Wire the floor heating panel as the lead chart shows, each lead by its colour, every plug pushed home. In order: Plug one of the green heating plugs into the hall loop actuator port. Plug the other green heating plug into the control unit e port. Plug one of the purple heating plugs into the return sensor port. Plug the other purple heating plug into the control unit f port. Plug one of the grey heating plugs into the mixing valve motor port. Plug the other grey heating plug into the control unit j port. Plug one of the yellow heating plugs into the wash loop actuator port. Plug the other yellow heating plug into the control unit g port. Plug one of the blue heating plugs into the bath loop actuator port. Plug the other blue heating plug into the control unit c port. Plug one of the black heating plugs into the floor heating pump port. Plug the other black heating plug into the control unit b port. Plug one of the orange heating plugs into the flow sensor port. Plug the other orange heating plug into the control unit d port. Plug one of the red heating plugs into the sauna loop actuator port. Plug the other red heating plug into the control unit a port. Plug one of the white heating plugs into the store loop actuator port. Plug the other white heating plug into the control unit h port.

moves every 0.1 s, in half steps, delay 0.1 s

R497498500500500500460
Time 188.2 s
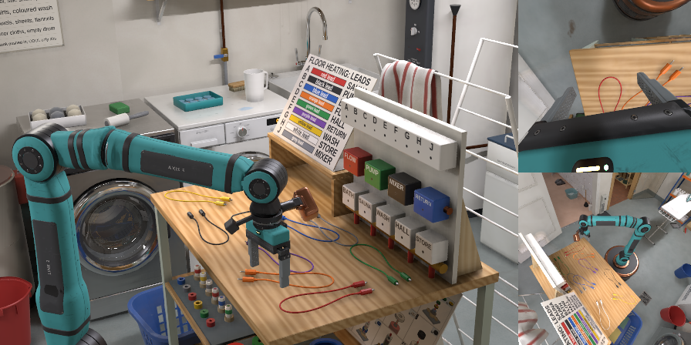C522 R497709609500600500445500583110

R506498505500506497460
R519498513504514495460
R541498525506526488460
R563498536509538481467
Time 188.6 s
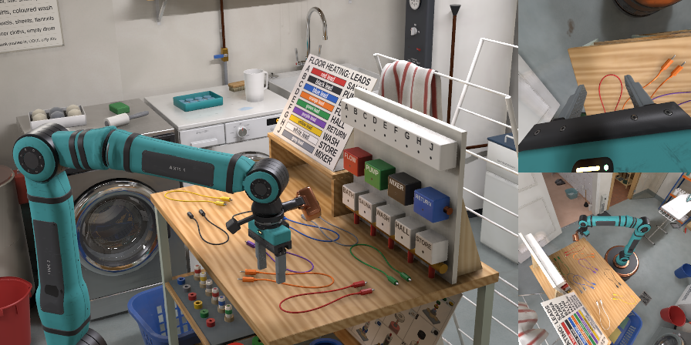C522 R499709609501600501447500585069

R581500543509548476500
R590500545510554473500
R596502546508556470500
R597502548506558468500
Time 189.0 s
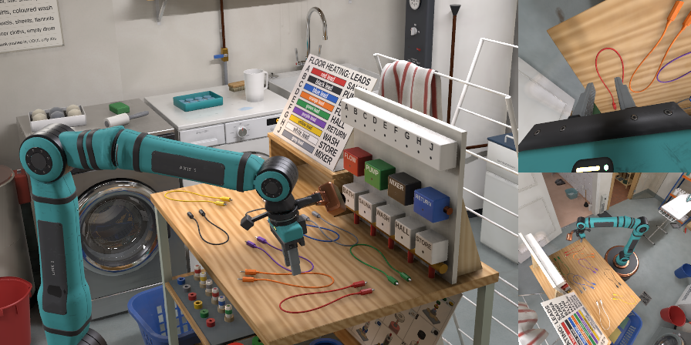C522 R514709617516599504475500597036

R600506548502558466500
R600510548501556464500
R601516547498554464500
R599520547494554465500
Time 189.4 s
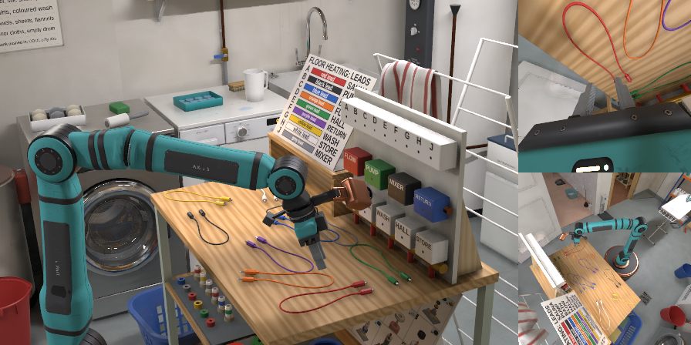C522 R531711625534594496510500600036

R600520546491552464500
R604522548490552465500
R606526546485550466500
R605528545484550467500
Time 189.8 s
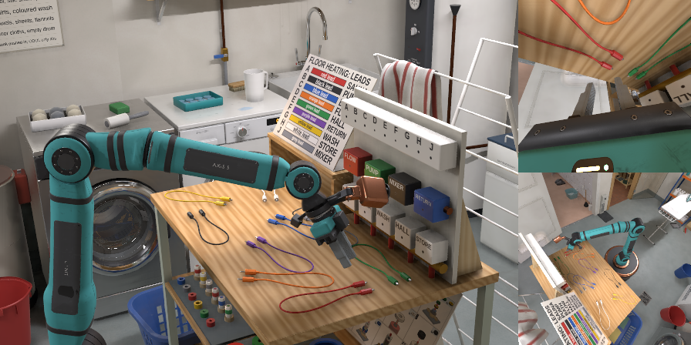C522 R549715632548585479541500591036

R601528543482546469500
R597528538480544470500
R581526530482536476500
R561520522484526482500
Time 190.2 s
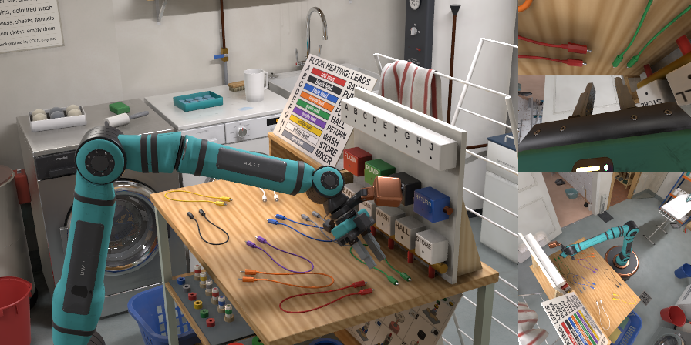C522 R565720638552575459562500578036

R535510514490516490500
R516502508
hold
hold
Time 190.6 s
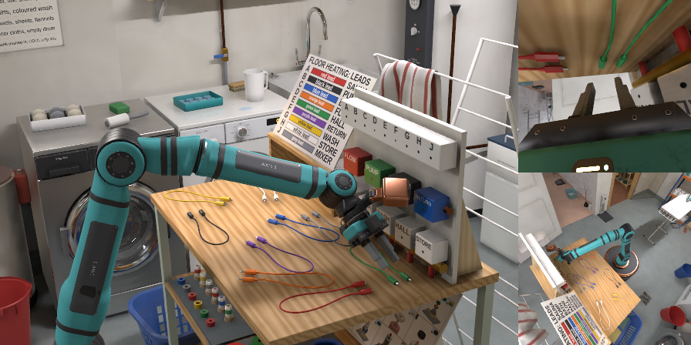C522 R573723641552567447571500570036

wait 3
R496496501
R494496499
hold
R496496501
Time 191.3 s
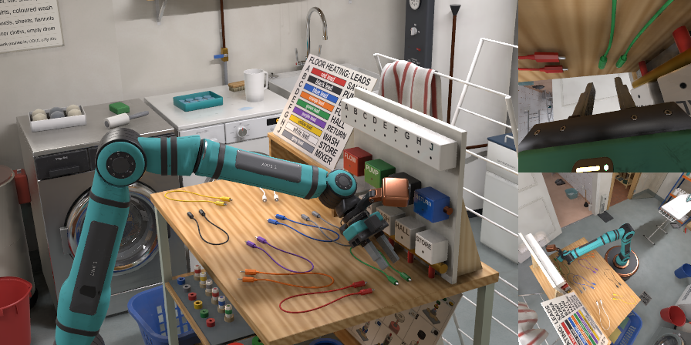C522 R573723641552567447571500570036

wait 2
R497496500
R497498500499498498500
R502508499496494495500
R505522496491488491500
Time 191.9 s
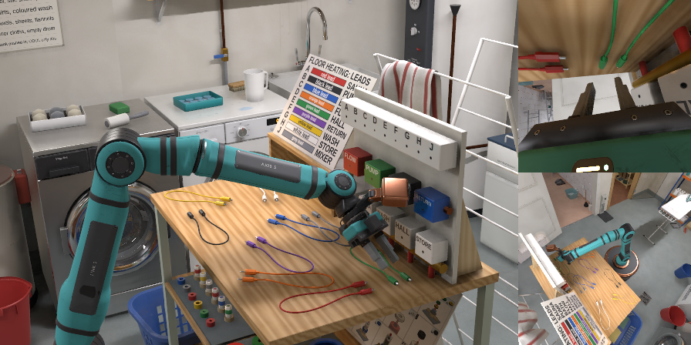C522 R573723641552567447571500570036

R511536495488484487500
R512546493488482487500
R506544495492486489500
R502538496
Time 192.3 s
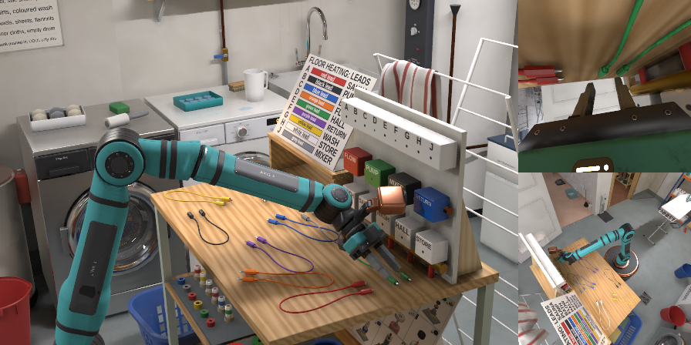C522 R575730640561560448564500576036

R496522498
hold
hold
R497500500500500500464
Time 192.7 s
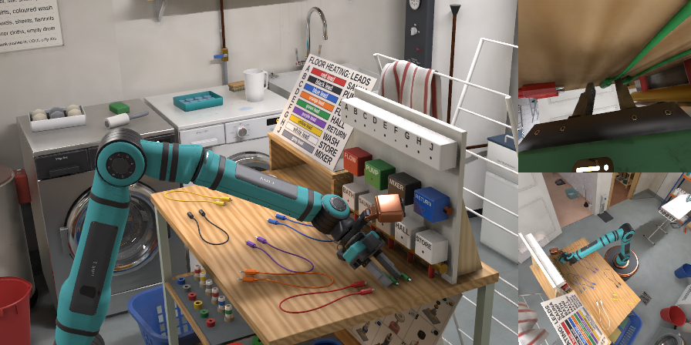C522 R576734640564558449563500578035

hold
hold
hold
R498496501
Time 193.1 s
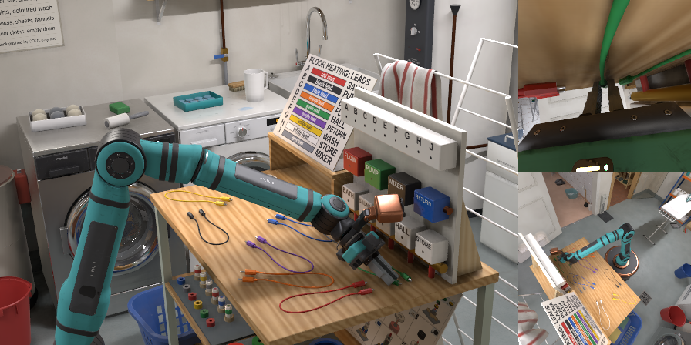C522 R575734639564557449563500578013

R498480501
R498460501
R496434501
R495422504
R495428504
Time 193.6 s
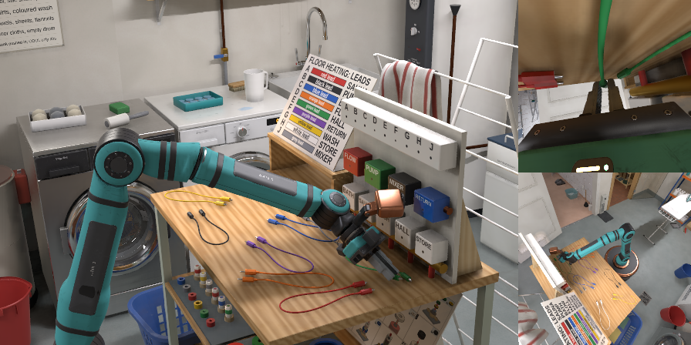C522 R575730640563558449563500578013

R497446502
R497468500
hold
hold
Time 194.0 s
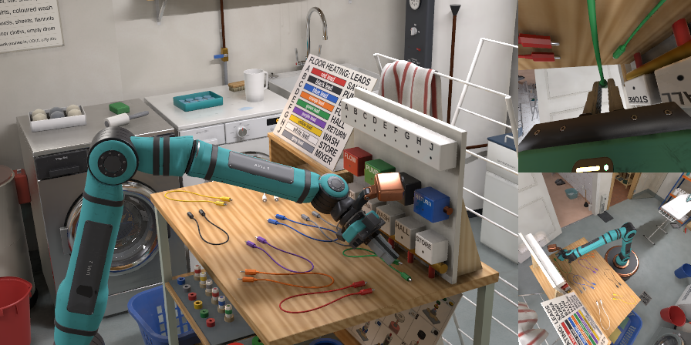C522 R575719640564558449563500578013

hold
R497494502
R486480508499496498500
R470460517498492497500
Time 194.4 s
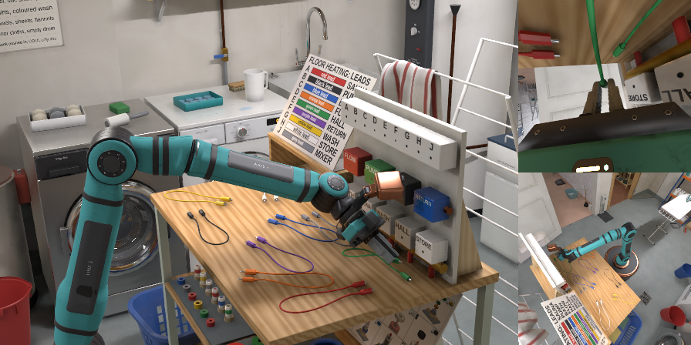C522 R575718640564558449563500578013

R450428529494486492500
R435404543495482489500
R427386553493480488500
R423380557493478488500
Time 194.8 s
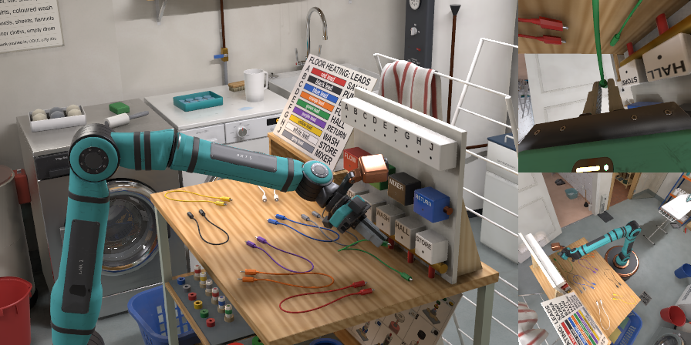C522 R567706645570553453556500583013

R421378558492476486500
R418378557492476486500
R415380560495476486500
R413380561495478486500
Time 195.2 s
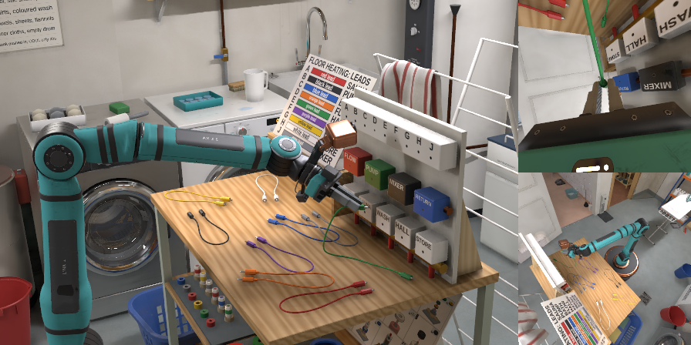C522 R553686656580545461544500590013

R414376565496478488500
R419374569496480488500
R427376573497480490500
R435382577497482492500
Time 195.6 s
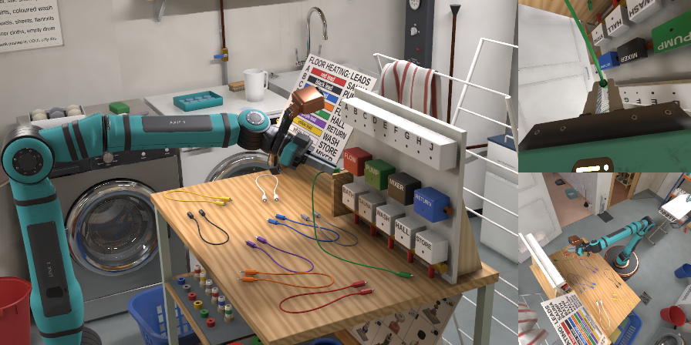C522 R539665667588538470532500595013

R437388583499484496500
R440390591500486497500
R442392597502488499500
R447392603501490502500
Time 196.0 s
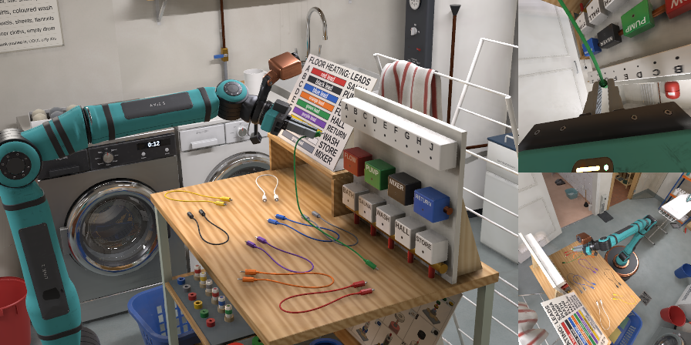C522 R529646682591535478524500597013

R454394610501492504500
R464400613502492506500
R473408619503492510500
R481426613503488515500
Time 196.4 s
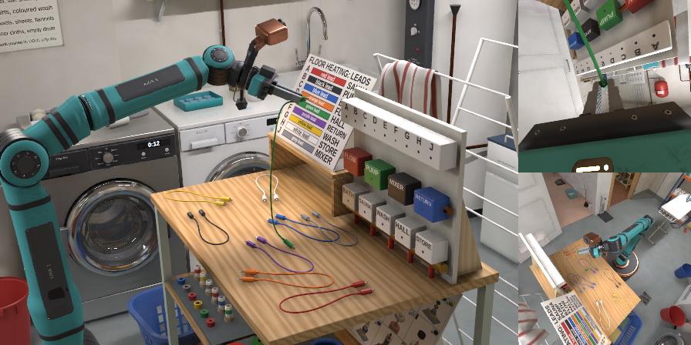C522 R522628701591538482519500598013

R505486568503480518500
R531552512502474516500
R547598456502472513500
R548616427501474509500
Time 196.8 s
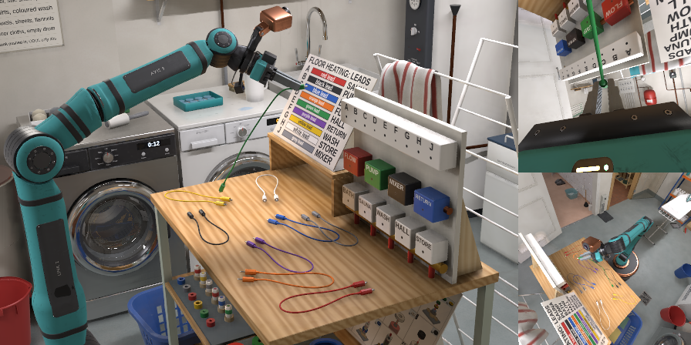C522 R524628712588547493508500600013

R545618413500478507500
R541618408501480504500
R542620405501482504500
R542620405501482504500
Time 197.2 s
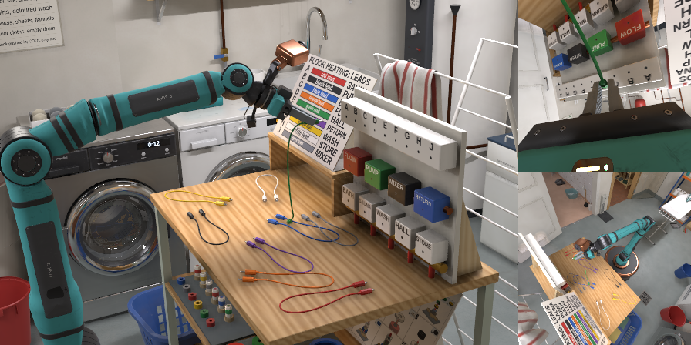C522 R531646699586550504495500600013

R540620409499482506500
R541618413498482504500
R540618416498482504500
R542618415498482504500
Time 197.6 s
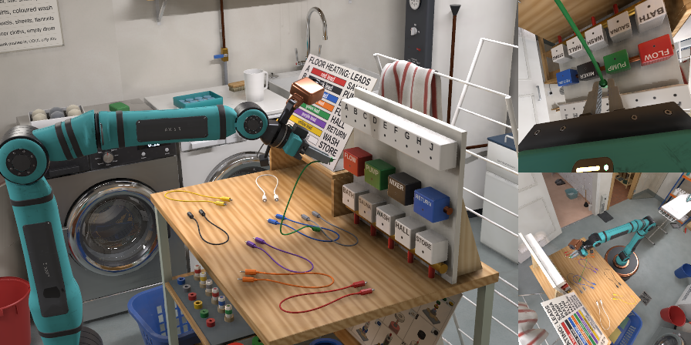C522 R539670682583553515482500598013

R543616414498482504500
R544616411498482504500
R539616412498480504500
R539616414498482504500
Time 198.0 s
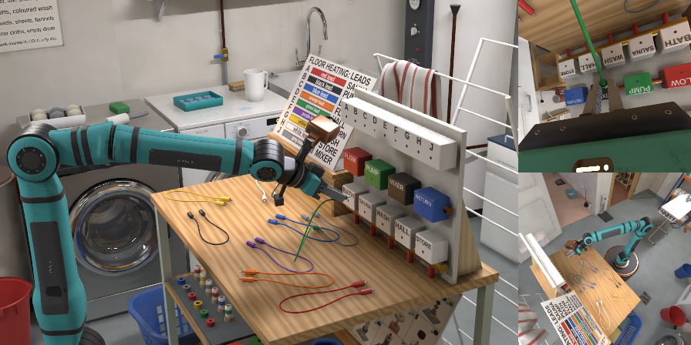C522 R547690667580555524471500596013

R551610428498484504500
R567598446500486503500
R582580473500488503500
R585560497
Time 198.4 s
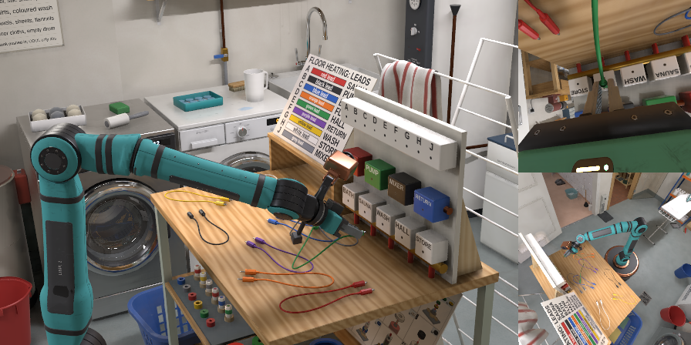C522 R557709655576557531462500593013

R575536514
R557520520
R533506515
hold
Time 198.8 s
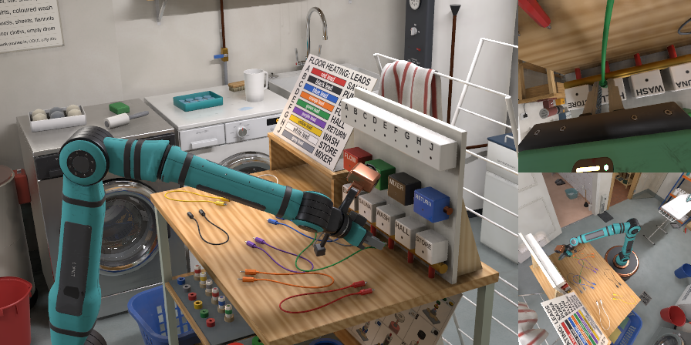C522 R570716656575558533460500592013

hold
hold
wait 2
R509492509
R522490516499498498500
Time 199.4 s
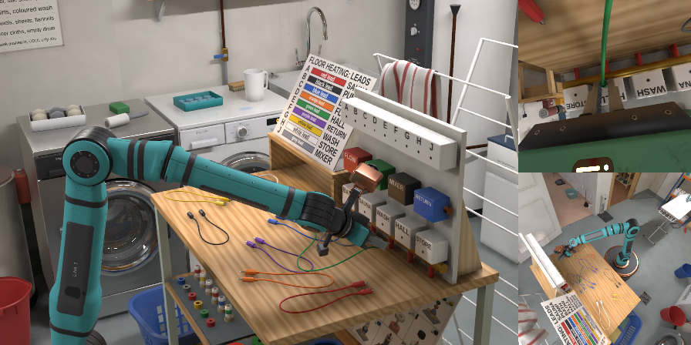C522 R571717657575557533460500592013

R531490522
R531492519
R521492515
R510494507502500499500
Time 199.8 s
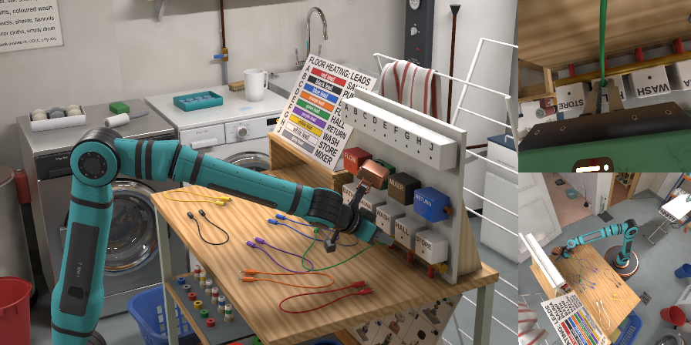C522 R576716660575557533459500591013

hold
hold
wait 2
R500496503
R505496506
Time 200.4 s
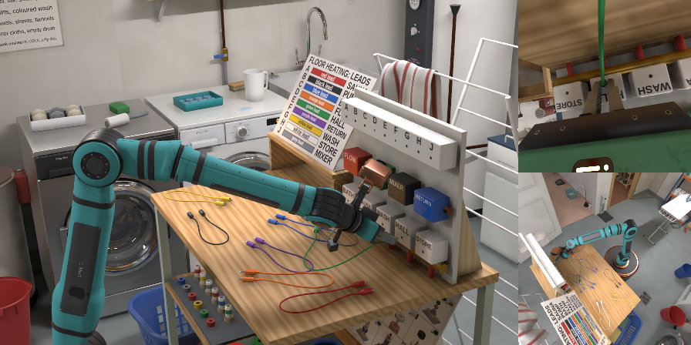C522 R577715661575557533459500591013

R511496509
R517496510
R518496511
R518498511
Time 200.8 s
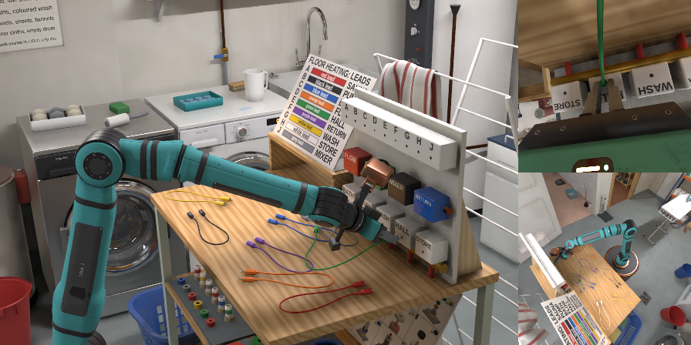C522 R579715662575557533459500591013

R517498513
R514498509
hold
hold
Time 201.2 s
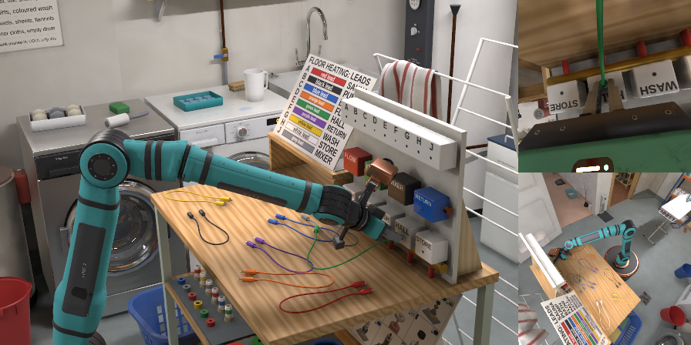C522 R581715663575557533460500592013

hold
R500498503
R496500501502500499516
hold
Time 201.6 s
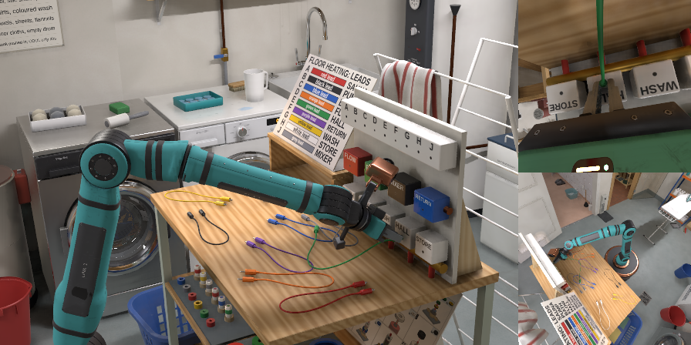C522 R582715663575557533460500591013

hold
hold
R493492498
R479486491
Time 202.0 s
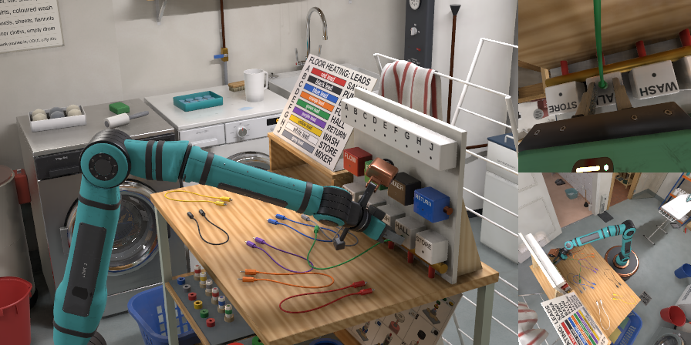C522 R581716663575557534459499591029

R457478485498498501500
R428464483498490501500
R406454490496482505500
R394450511494466509500
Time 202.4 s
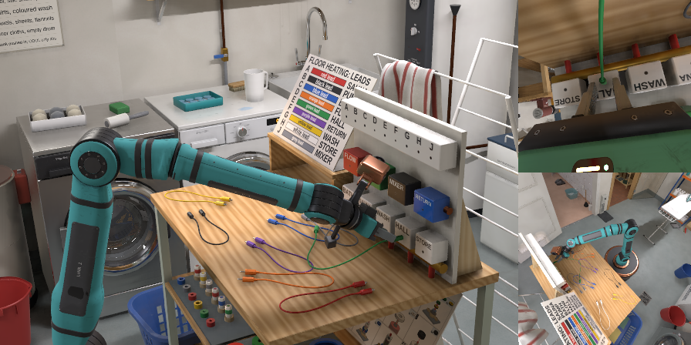C522 R576713661574557535458500591029

R389454534489452515500
R392468559484442519500
R397482576481438521500
R406496591476438525500
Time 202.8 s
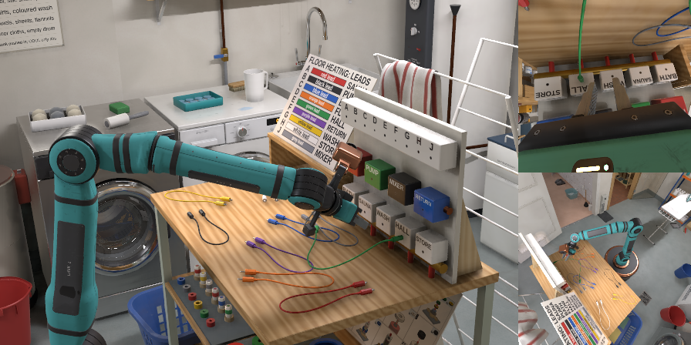C522 R555705667557566549434501575029

R417508600473440524500
R429522606468444524500
R439536609465448520500
R448548615464452519500
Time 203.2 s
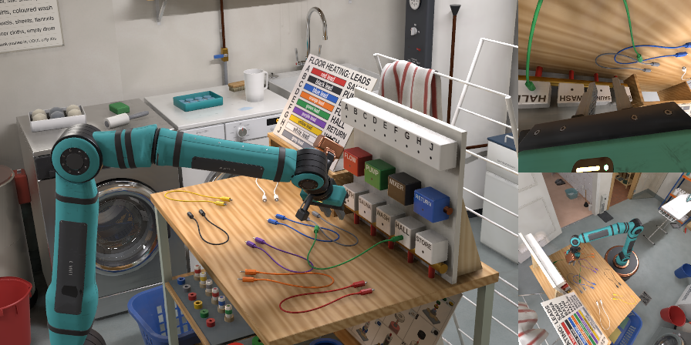C522 R542707684529580552412501548029

R455556622463456517500
R465562625461460514500
R471562620464464512500
R481552596470472507500
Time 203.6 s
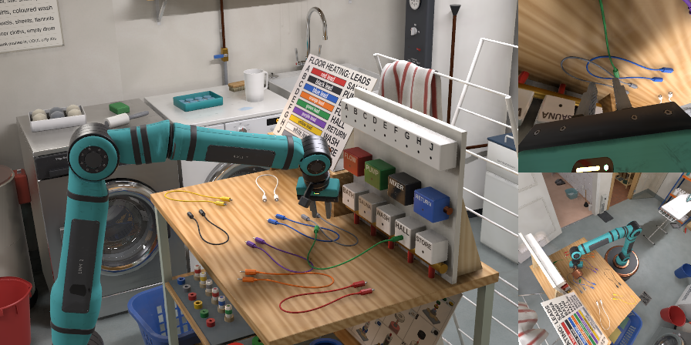C522 R536716702512591539404501527029

R488536568481482504500
R492520536490490503500
hold
hold
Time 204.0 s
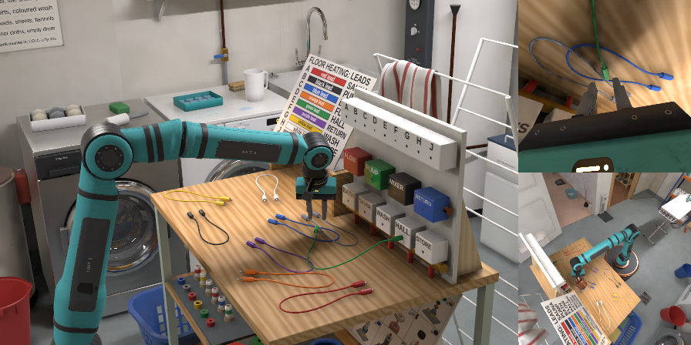C522 R533724716504597526401500513029

hold
R494522502500504500491
R491544501500506500500
R490558503500506500500
R492554503
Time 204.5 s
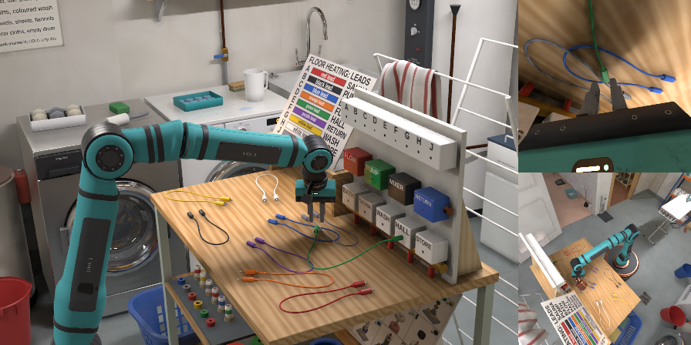C522 R533728716504597526401500514020

R492534503
R496516501
hold
R497502500500500500480
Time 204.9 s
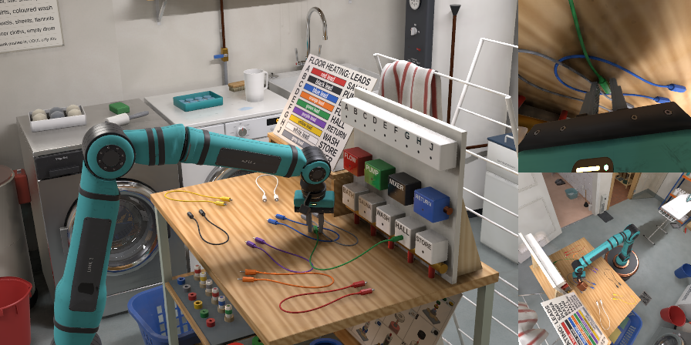C522 R532735717504597526401500516020

hold
hold
hold
R494496492
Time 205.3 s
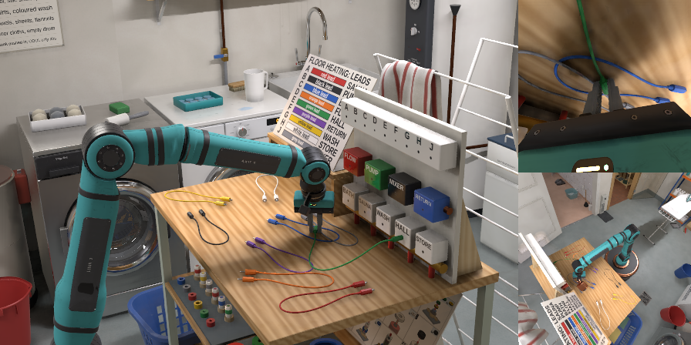C522 R532735717505597526401501516012

R492486476
R492464466
R493436470
R494422482
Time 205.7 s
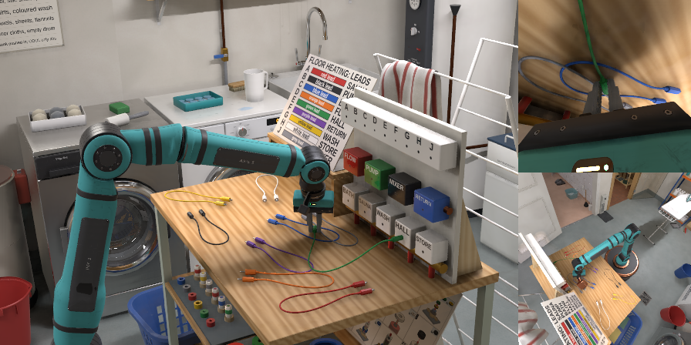C522 R531732713504597526401500516012

R496428491
R496448495
R497472500
hold
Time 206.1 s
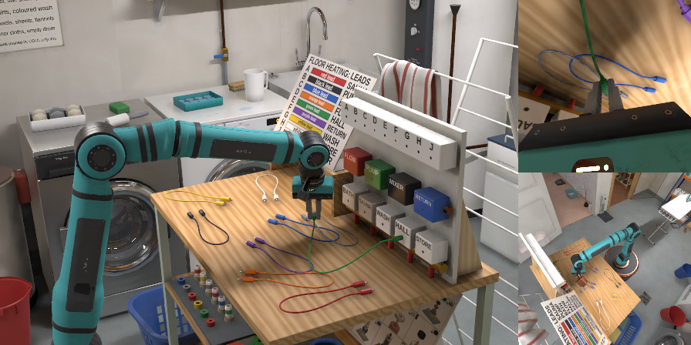C522 R531721711504597526401500516012

hold
hold
R493478490502506499500
R490456480506512498500
R486420463510522497500
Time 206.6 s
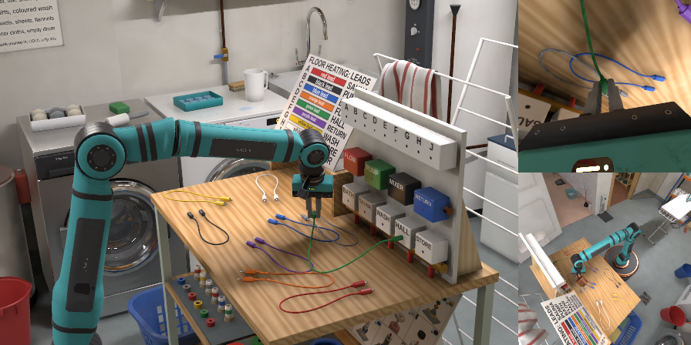C522 R531720711504597526401500517012

R485394452512530496500
R484372445512536496500
R489364444511540495500
R495364442509542496500
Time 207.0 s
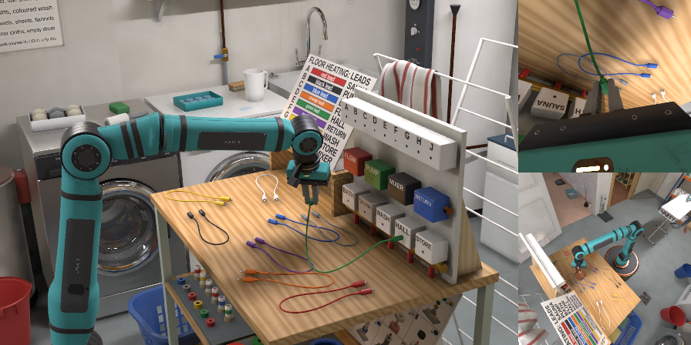C522 R529704703511594531405500532012

R502368439506544495500
R514370438505546496500
R527370438503548498500
R542374439498548501500
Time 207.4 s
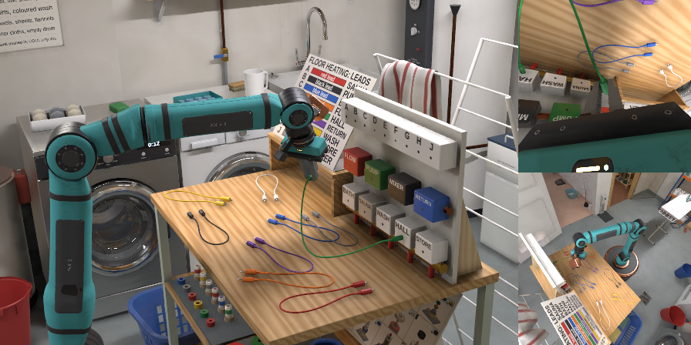C522 R529681693521593532417500556012

R555380440495548504500
R571388441490550507500
R581396445490550510500
R595420458489546513500
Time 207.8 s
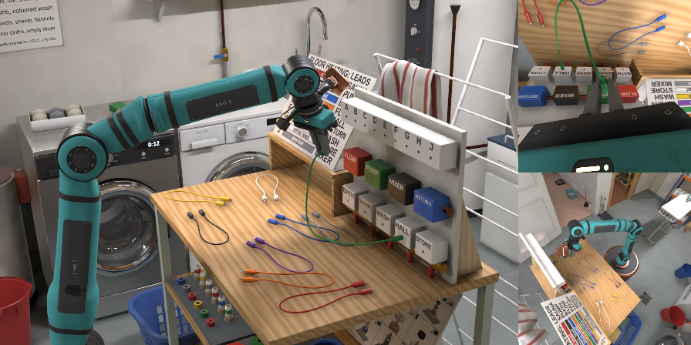C522 R538660682527593523437499577012

R603448472489538513500
R601482496493526510500
R592508517495514506500
R571520530
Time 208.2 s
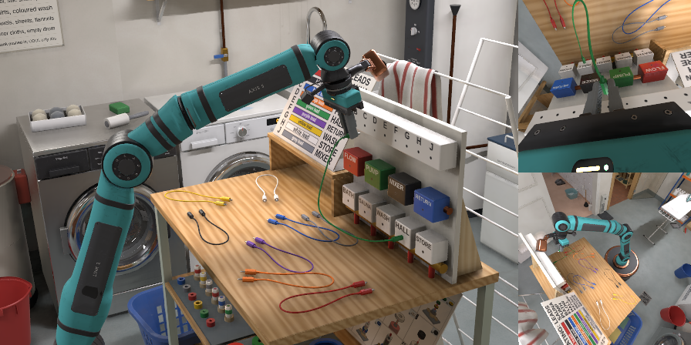C522 R555649676524596512457499590012

R554522530
R530512520
hold
hold
